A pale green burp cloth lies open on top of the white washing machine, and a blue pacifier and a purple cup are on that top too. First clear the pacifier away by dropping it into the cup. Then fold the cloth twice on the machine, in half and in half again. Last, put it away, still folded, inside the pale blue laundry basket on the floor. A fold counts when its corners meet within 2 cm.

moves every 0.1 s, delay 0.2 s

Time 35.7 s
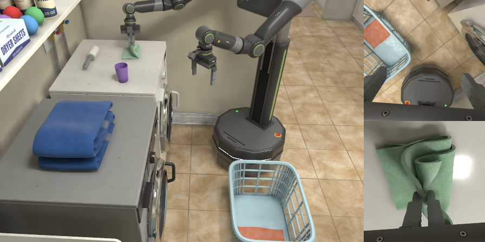C539 R425715682502595468600499503008e495655720 L527696567500600500432500574110e589668598

R501501501
hold
hold
hold
R501498499
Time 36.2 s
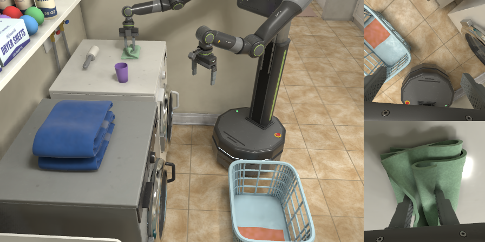C539 R424718682501595468600500503032e494654718 L528696567500600500432500574110e589668598

R496495499500500502500
R491489500500500504512
R490478500500501503500
R494469500500503500516
R500474499500509499500
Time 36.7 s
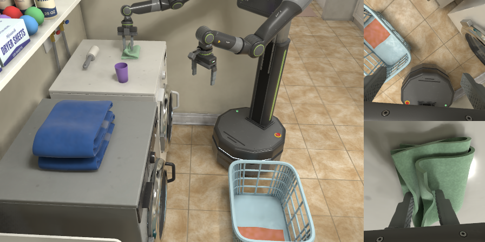C539 R420713681498595468600503502032e492651717 L528696567500600500432500574110e589668598

R505485498499515499514
R508492498498518499500
R507494498498518500500
R506496498499518501500
R506497498499518501500
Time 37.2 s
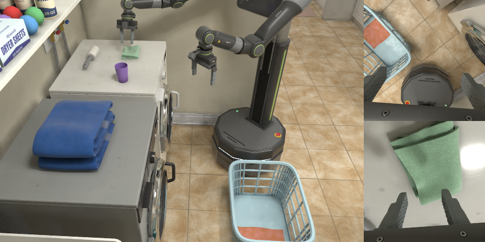C539 R421705681491594468597501476050e495655724 L528696567500600500432500574110e589668598

R506498498499517501500
R506498499499517501500
R506498499498518501500
R505498499498518501500
R506499499499518501500
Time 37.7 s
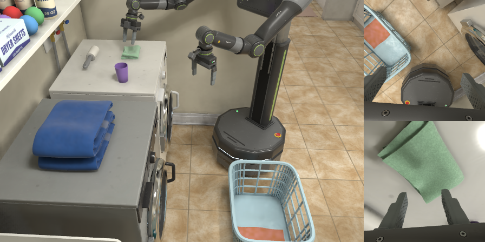C539 R423705680478593471583503445050e500660730 L528696567500600500432500574110e589668598

R506499499499518501500
R505498498499517501500
R506498499499517501500
R506499499499518501500
R506499499499518501500
